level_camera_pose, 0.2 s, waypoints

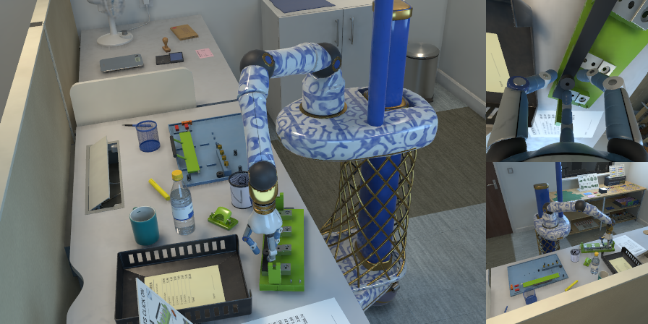R -1 1036 1159, 0 100 1, 98 0 -21, 37, tips 0 -26 147, 23 13 147, -23 13 146. Base. Camera 1106, -3 54 84, 100 6 0
R500759540500600501598500479037t500500500i500500500m500500500 B500500500

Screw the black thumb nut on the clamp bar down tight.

R500759540499600501596500527037
